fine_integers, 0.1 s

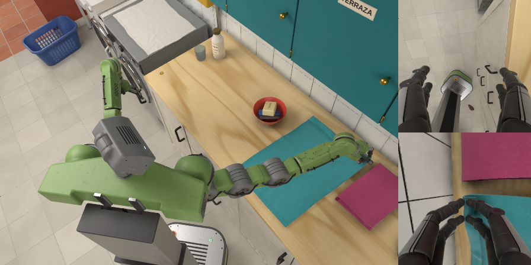R 468 -864 61, 32 -54 -78, -57 55 -61, 1, tips 19 -7 148, 18 10 148, -18 9 147, -18 -8 148. L 605 314 166, 0 0 -100, 60 -80 0, 126, tips 18 74 147, 18 -74 147, -18 -74 147, -18 74 147. Camera -333 -422 1395, 52 21 -83, 18 -97 -14
46838,-86374,6050,-10432,26717,-10030,123,1921,-677,14792,1842,1046,14811,-1842,859,14731,-1842,-819,14768,60503,31395,16611,29782,9971,-21,12610,1842,7401,14657,1842,-7408,14653,-1842,-7408,14653,-1842,7408,14653

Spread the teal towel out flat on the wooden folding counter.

46818,-86212,6702,-10447,26723,-10015,0,1850,464,14278,1842,-463,14207,-1842,-470,14163,-1842,514,14174,60504,31395,16608,29768,9968,-19,12610,1842,7402,14657,1842,-7410,14653,-1842,-7409,14653,-1842,7410,14653
